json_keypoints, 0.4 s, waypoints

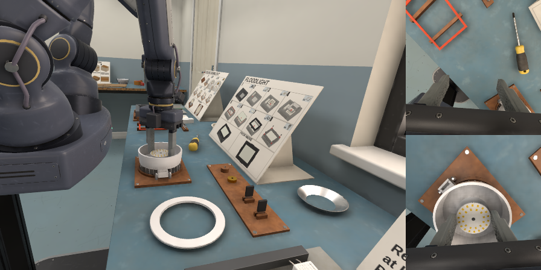R 318 -63 56, 0 0 -100, 78 -62 0, 56. L 331 210 196, 0 0 -100, 73 -68 0, 80. Base. Camera 263 -646 293, 27 91 -31, 96 -27 6
{"right": {"points": [318.6, -62.7, 175.6, 288.5, -38.8, 55.7, 348.2, -86.4, 55.5]}, "left": {"points": [330.6, 210.0, 316.1, 367.0, 176.0, 196.1, 294.3, 244.0, 196.0]}, "base": [0.0, 0.0, 0.000]}

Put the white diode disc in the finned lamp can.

{"right": {"points": [318.9, -60.7, 169.6, 293.1, -39.9, 49.6, 344.8, -81.5, 49.6]}, "left": {"points": [331.1, 209.0, 315.5, 367.9, 175.6, 195.4, 294.8, 243.1, 195.5]}, "base": [0.4, 0.7, 0.000]}
